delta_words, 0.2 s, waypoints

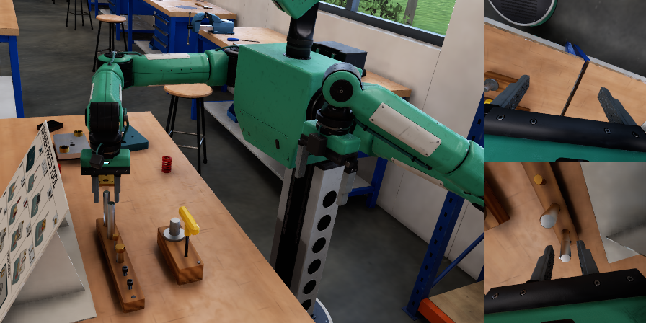R -267 600 972, 0 100 0, -97 0 -24, 36. L 207 421 808, 0 100 0, 58 0 -81, 110. Base. Camera 1592, 5 43 90, 99 -11 0

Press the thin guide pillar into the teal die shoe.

R left 1 down 13 away 1 tipaway 0 L right 0 tipaway 0 B500500500
